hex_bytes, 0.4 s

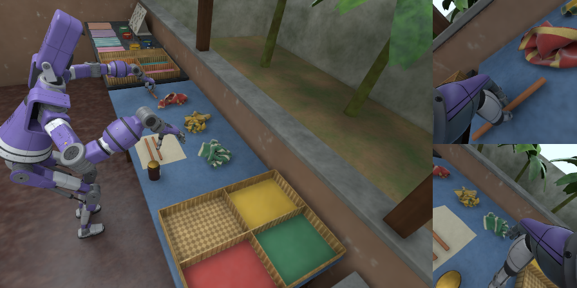R -137 762 844, 0 100 0, 80 0 60, 96, tips 15 -12 123, 21 106 124, 4 106 125, -13 107 122. L -422 1006 1722, 0 100 0, -86 0 -51, 12, tips 16 -33 125, 21 -61 126, 4 -60 125, -13 -58 122. Base. Camera 1025, 7 66 75, 99 -11 0

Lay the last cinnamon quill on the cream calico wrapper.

80080080080080080000080080080080080080080080080080080080081C83A6CD800800800FFF80080080080080080080080080080280C7FE800800800
